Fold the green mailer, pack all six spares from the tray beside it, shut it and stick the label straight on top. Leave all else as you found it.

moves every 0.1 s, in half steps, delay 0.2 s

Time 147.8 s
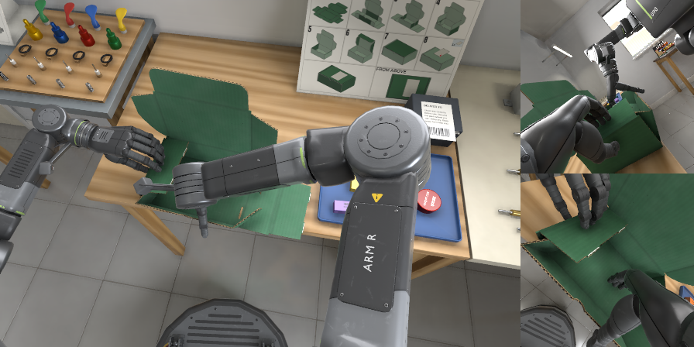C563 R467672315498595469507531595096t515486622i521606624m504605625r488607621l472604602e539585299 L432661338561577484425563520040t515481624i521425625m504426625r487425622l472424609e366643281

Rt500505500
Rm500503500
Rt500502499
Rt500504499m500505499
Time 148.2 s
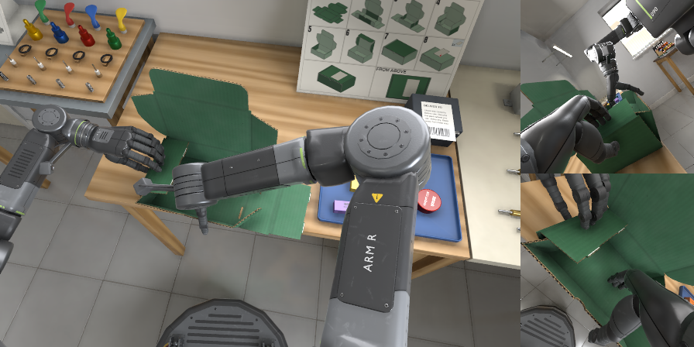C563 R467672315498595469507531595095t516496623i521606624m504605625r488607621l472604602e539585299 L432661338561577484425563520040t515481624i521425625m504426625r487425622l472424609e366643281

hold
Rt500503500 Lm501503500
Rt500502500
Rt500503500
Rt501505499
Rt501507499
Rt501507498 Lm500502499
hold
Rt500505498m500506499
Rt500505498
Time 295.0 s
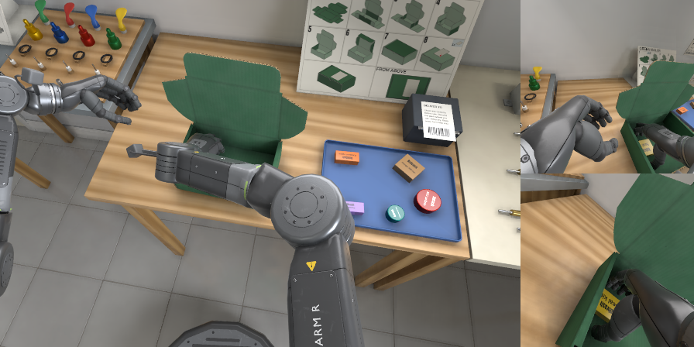C563 R460677349500600501525499597075t515503624i521591625m504596625r487590622l473590609e516599283 L424639362570569482475500403030t515476624i521431625m504431625r488430622l473429609e377633274

R503462499t501515500i500492500m500495500
R501436498t500497500i500501500m500494501
R506424494
R521418490i500504500e529448500
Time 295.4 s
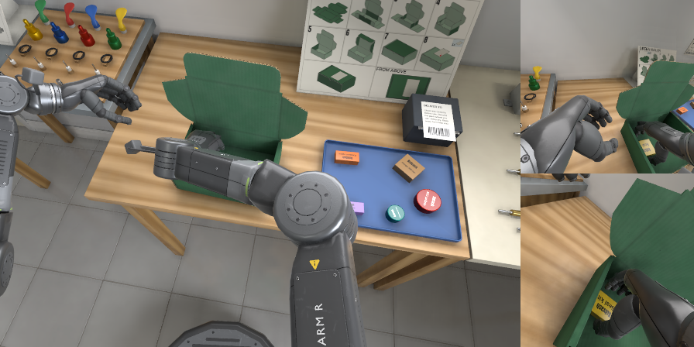C563 R460671350500600501525499597060t515513624i521586626m504591625r487590622l473590609e517596283 L424639362570569482475500403030t515476624i521431625m504431625r488430622l473429609e377633274

R539420487
R560434481t500499500
R575452477
R584470473500502500500e579474482
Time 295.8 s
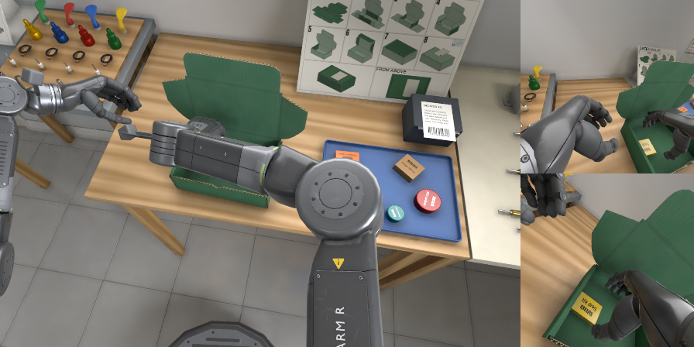C563 R466656348500600501525499597071t515504624i521590626m504590626r487590622l473590609e526586282 L424639362570569482475500403030t515476624i521431625m504431625r488430622l473429609e377633274

R587482475
R590492475498502499500
R594498473498502499500e579492470
R596498474
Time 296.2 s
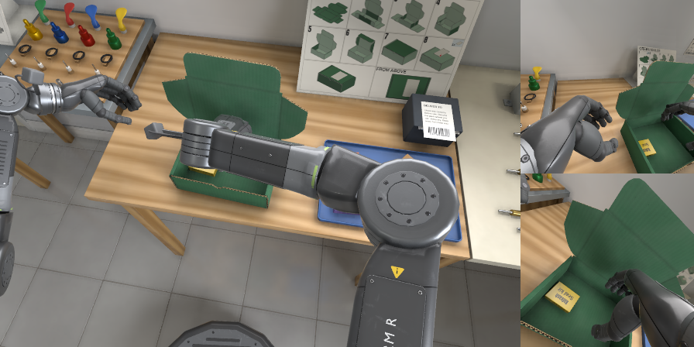C563 R483652342500600501526499597071t515504624i521590626m504590626r487590622l473590609e543582277 L424639362570569482475500403030t515476624i521431625m504431625r488430622l473429609e376633274

R600496479500502500500
R600498479e576496456
R596500481500504500500
R593500481
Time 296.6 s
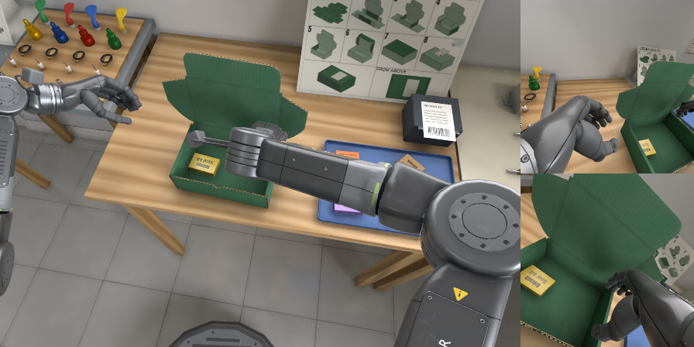C563 R502652338500600501527499596071t515504624i521590626m504590626r487590622l473590609e558581269 L424639362570569482475500403030t515476624i521431625m504431625r488430622l473429609e377633274

R590504482500504500500
R593502481e559502450
R594500484500504500500
R598498485
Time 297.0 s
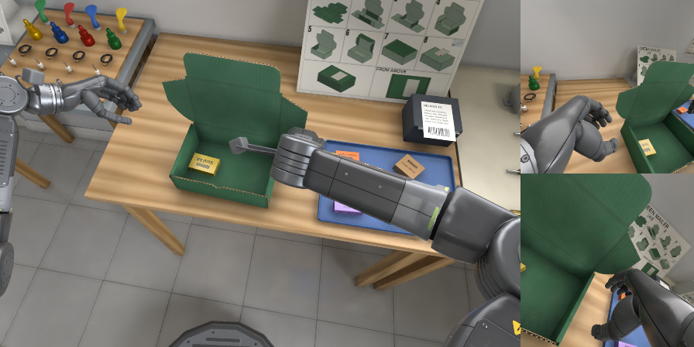C563 R520653334500600502530499596071t515504624i521590626m504590626r487590622l473590609e571582259 L425639362570569482475500403030t515476624i521431625m504431625r488430622l473429609e377633274

R597500486500504500500
R598502485e545506446
R594506484498504499500
R592504486
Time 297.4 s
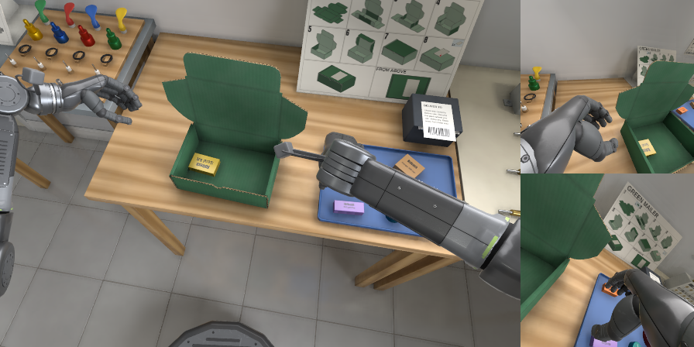C563 R539653331500600501532499595071t515504624i521590626m504590626r487590622l473590609e581583248 L425639362570569482475500403030t515476624i521431625m504431625r488430622l473429609e377633274

R592504486500504500500
R592504486
R592506483500504500500e526508452
R591506485
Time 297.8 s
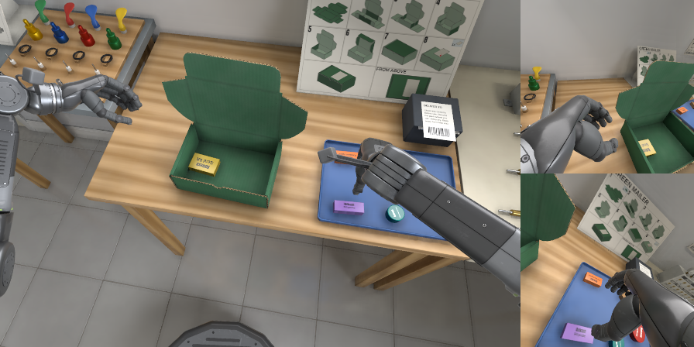C563 R558655328500600501534499594071t515504624i521590626m504590626r487590622l473590609e587586237 L425639362570569482475500403030t515476624i521431625m504431625r488430622l473429609e377633274

R595506485
R602510482501502498500
R607512481
R605518482500504500500
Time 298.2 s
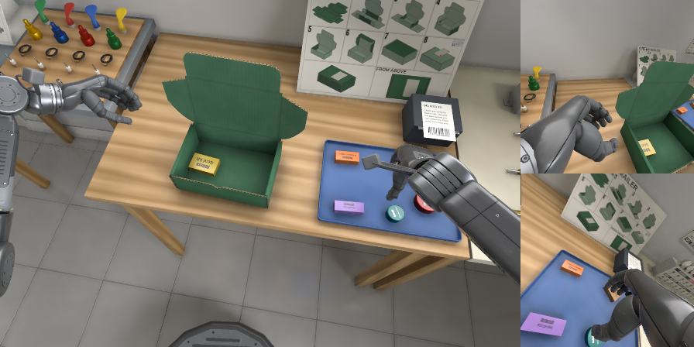C563 R577657325500600501535499594071t515504624i521590626m504590626r487590622l473590609e591588228 L425639362570569482475500403030t515476624i521431625m504431625r488430622l473429609e377633274

R598524485e507506478
R572530487
R543536492501502498500
R518552495
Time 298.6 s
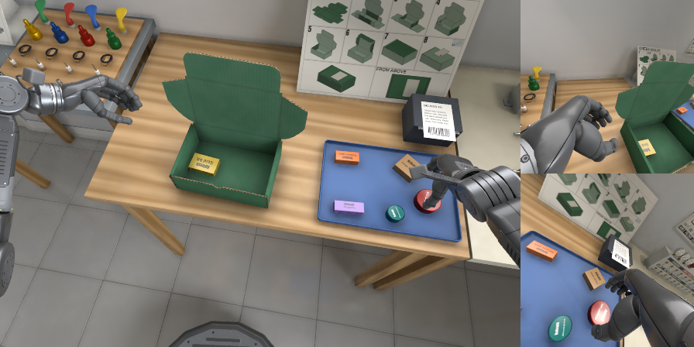C563 R596661322499600501537500593071t515504624i521590626m504590626r487590622l473590609e593590223 L425638362570570482475500403030t515476624i521431625m504431625r488430622l473429609e377632274

R504558498
R499550497
R498532499
R501518498
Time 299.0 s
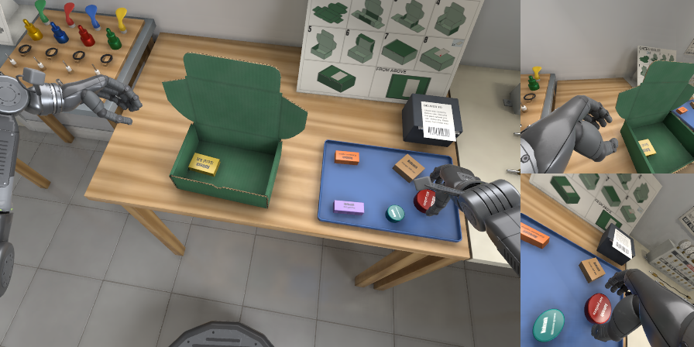C563 R598672322500600501537499593071t515504624i521590626m504590626r487590622l473590609e592593226 L425639362570569482475500403030t515476624i521431625m504431625r488430622l473429609e377633274

R498510499
hold
hold
hold
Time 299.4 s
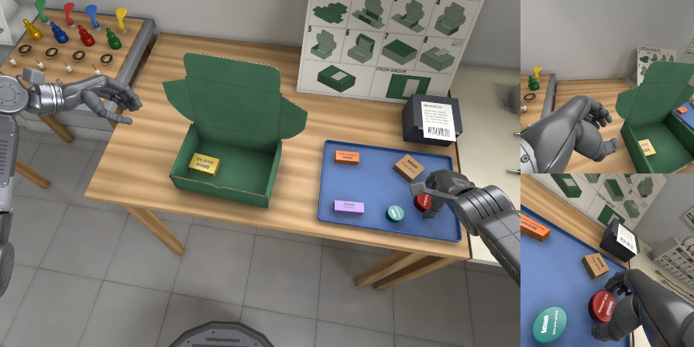C563 R599675322500600501537499593071t515504624i521590626m504590626r487590622l473590609e592594227 L425639362570570482475500403030t515476624i521431625m504431625r488430622l473429609e377633274

Rt500506500i500496500m500495500r500495500l500496500
Rl500496500
Rt500505500i500496500m500495500r500495500l499497500
Rt500505500i500496500m500495500r500495500l499501499
Rt501500500i500495500m500495500r500495500l499503498
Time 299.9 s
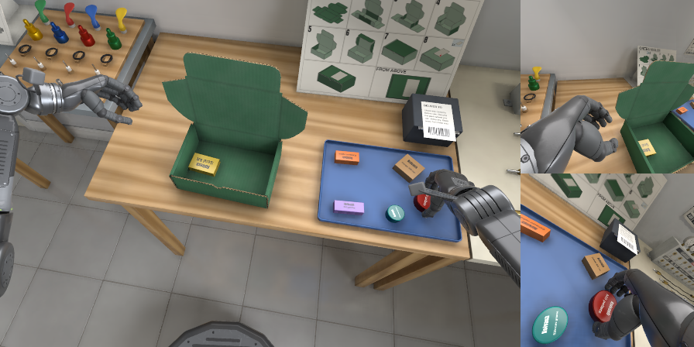C563 R599675322500600501537499593062t515508624i521586626m504585626r488585622l474583611e592594227 L425639362570570482475500403030t515476624i521431625m504431625r488430622l473429609e377633274

Rt500499500i500495500m500495500r500495500
R498498499t500499500i500495500m500494500r500495500l499508498
Ri500495500m500494500r500495500
Ri500495500m500494500r500495500
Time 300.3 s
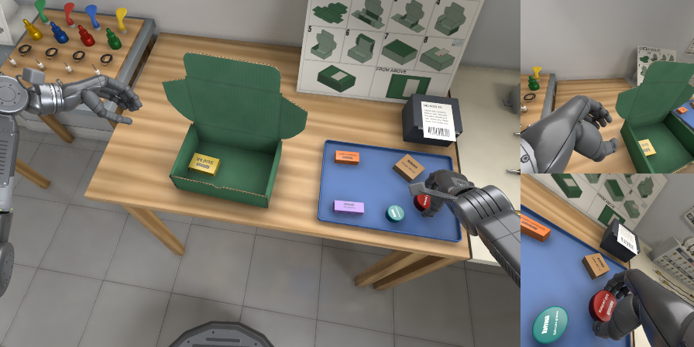C563 R599675322500600501537499593056t515508624i521580626m504579626r488579622l473584611e592594227 L425639362570570482475500403030t515476624i521431625m504431625r488430622l473429609e377633274

Rt500504500i500499500m500499499r500495500
Rt500512500i500497500m500499499
Rt501519499i500494499m500497499
Rt501519498i500492499m500495499l500499500
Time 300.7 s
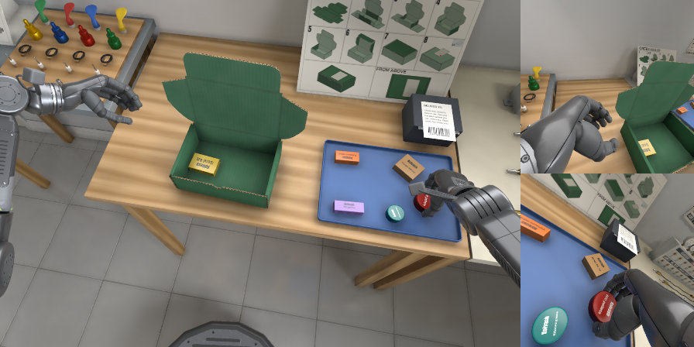C563 R599676322500600501537499593053t515509624i521578626m504577625r488573622l472590609e592594227 L425639362570569482475500403030t515476624i521431625m504431625r488430622l473429609e377633274

Rt501519498i500490499m500493499r500499500
Ri499489498m500492498r500498500
Rl500498500
hold
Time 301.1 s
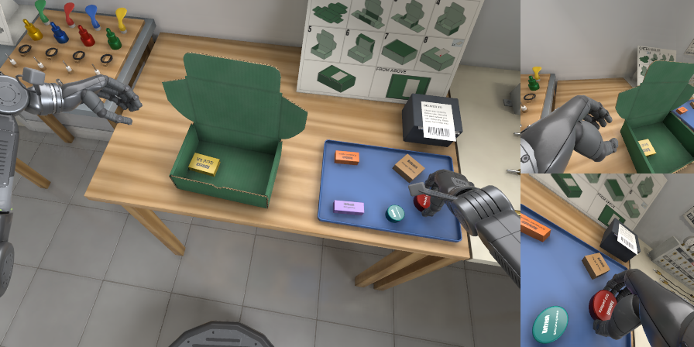C563 R599676322500600501537499593051t515511625i521577625m504577625r488571622l473588609e592594227 L425639362570570482475500403030t515476624i521431625m504431625r488430622l473429609e377633274

R499494497
R499478497
R498460499l500499500
R496442500
R494438498
R478446500500498500500m501493499l500499500
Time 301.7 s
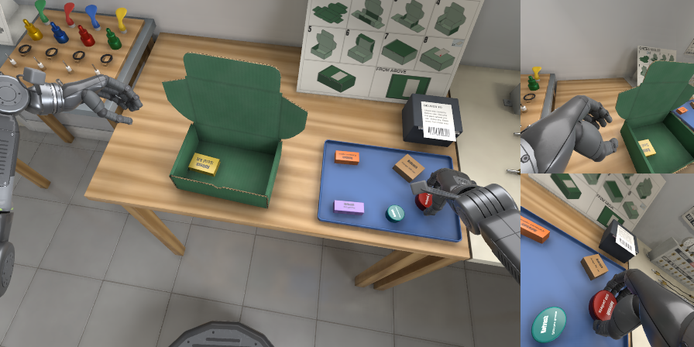C563 R599671322500600501537499593051t515511625i521578625m504577625r488571622l473586609e593592225 L425639362570570482475500403030t515476624i521431625m504431625r488430622l473429609e377633274

R457460503500496500500
R428470508500494500500
R407474511l500499500
R391478513500496500500e489486531
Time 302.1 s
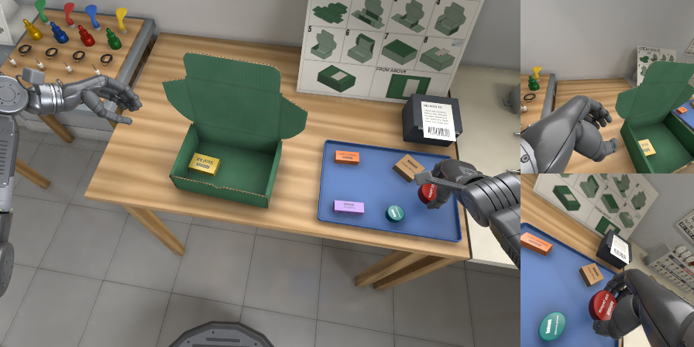C563 R594663322500600501536499593051t515511625i521578625m504577626r488571622l473585609e593591224 L425639362570570482475500403030t515476624i521431625m504431625r488430622l473429609e377633274

R389482514500496500500
R397482512500496500500
R405482510500496500500m500493498l500499500
R410482511e480486542
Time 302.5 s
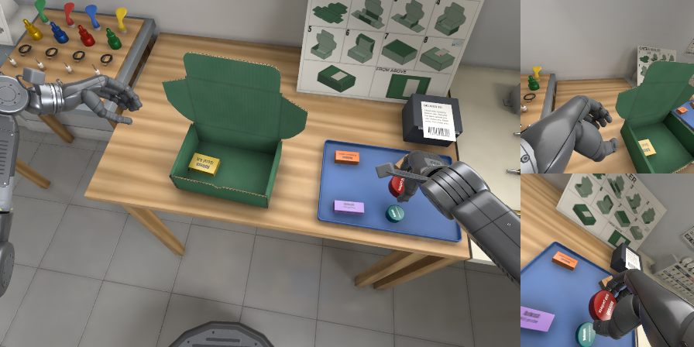C563 R573659326500600501533499594051t515511625i521578625m504577626r488570622l473584609e590589231 L425639362570569482475500403030t515476624i521431625m504431625r488430622l473429609e377633274

R410482511499496502500
R411482509
R409484508500498500500t500518498l500499500e469488551
R409484508500498500500 Le499506502
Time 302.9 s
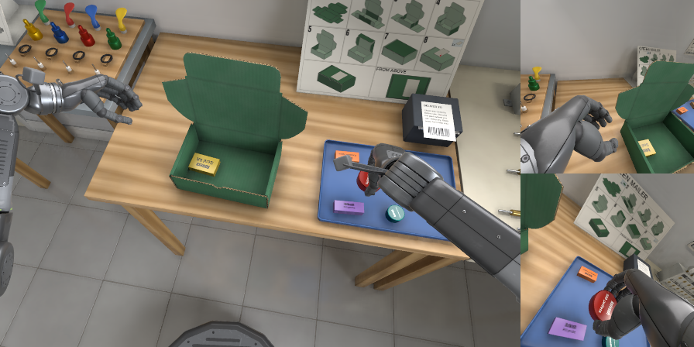C563 R556656328500600501531499595051t515511625i521577625m504576626r488570622l473584609e586587239 L425639362570570482475500403030t515476624i521431625m504431625r488430622l473429609e377632274

R411482509e464484553
R411486509500496500500
R410482514
R410488511
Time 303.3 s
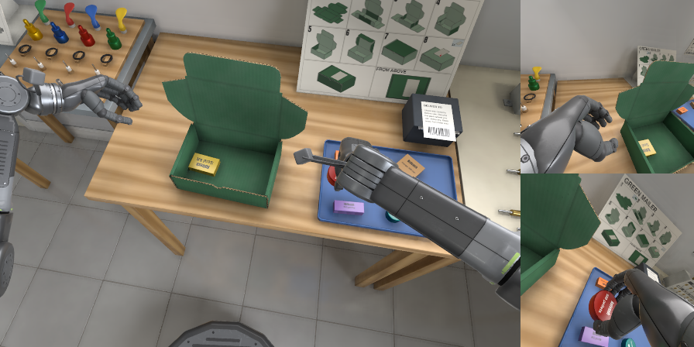C563 R538655331500600500530500595051t515511625i521577625m504576626r488570622l473583609e580584249 L425639362570569482475500403030t515476624i521431625m504431625r488430622l473429609e377633274

R410488511500498500500e448490555
R413488513
R414490516500498500500
R411492516502496501500e436496551
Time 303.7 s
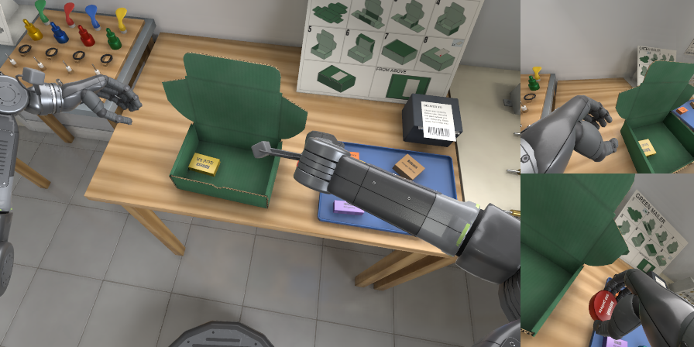C563 R521653334500600501528499596051t515511625i521577625m504576626r488570622l473583609e570583260 L425639362570569482475500403030t515476624i521431625m504431625r488430622l473429609e377633274

R409494515
R410496518
R410500521500498500500e426504545
R415502521
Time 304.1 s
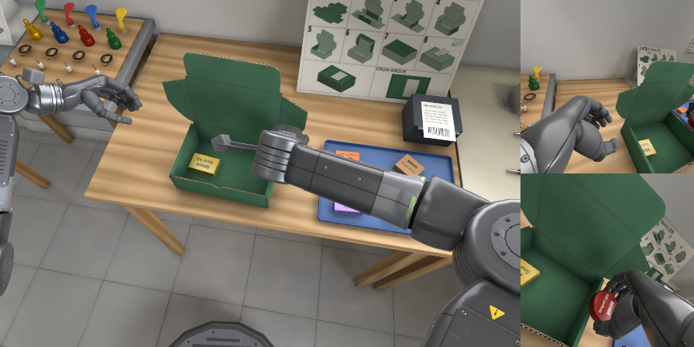C563 R503652338500600501526499596051t515511625i521577625m504576626r488570622l473583609e558582270 L425639362570569482475500403030t515476624i521431625m504431625r488430622l473429609e377633274

R419504519
R424518518
R433536516e432524528
R452558512
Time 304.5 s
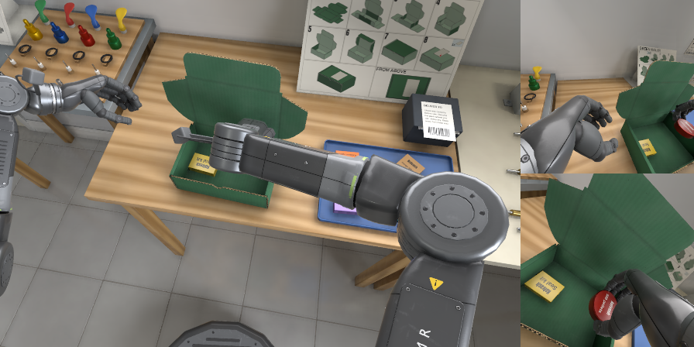C563 R487653342500600501526499597051t515511625i521577625m504576626r488570622l473583609e544585277 L424639362570569482475500403030t515476624i521431625m504431625r488430622l473429609e377633274

R476570508
R492572505
R497564501e482538505
R499546497
